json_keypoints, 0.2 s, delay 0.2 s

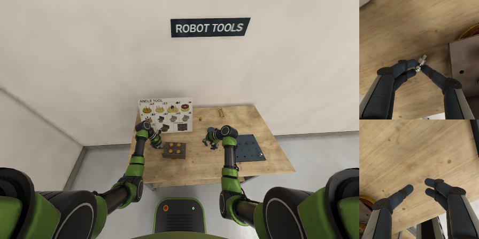R 502 -218 77, 0 0 -100, -40 -92 0, 23, tips 0 -20 146, 12 20 147, -12 20 147. L 511 168 36, 0 0 -100, -42 -91 -1, 9, tips 0 13 145, 12 -13 147, -12 -13 146. Base. Head 0 52. Camera 109 0 887, 62 0 -79, 0 -100 0
{"right": {"points": [502.2, -218.0, 197.5, 510.4, -198.4, 77.4, 493.5, -237.8, 77.5], "thumb": [0.0, -20.4, 145.8], "index": [11.5, 19.5, 146.5], "middle": [-11.5, 19.6, 146.6]}, "left": {"points": [510.7, 167.3, 155.6, 505.2, 154.8, 35.5, 517.4, 180.9, 35.7], "thumb": [0.0, 13.2, 145.4], "index": [11.5, -13.0, 146.5], "middle": [-11.5, -12.5, 146.1]}, "base": [0.0, 0.0, 0.000], "head": [0.001, 0.901]}

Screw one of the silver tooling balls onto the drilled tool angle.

{"right": {"points": [502.1, -217.9, 197.5, 510.4, -198.4, 77.5, 493.6, -237.5, 77.5], "index": [11.5, 19.8, 146.5], "middle": [-11.5, 19.7, 146.5]}, "left": {"points": [510.2, 150.9, 192.4, 506.3, 142.4, 72.3, 515.0, 160.4, 72.5], "thumb": [0.0, 9.4, 144.2], "index": [11.5, -9.5, 145.4], "middle": [-11.5, -8.8, 144.6]}, "head": [-0.001, 0.901]}
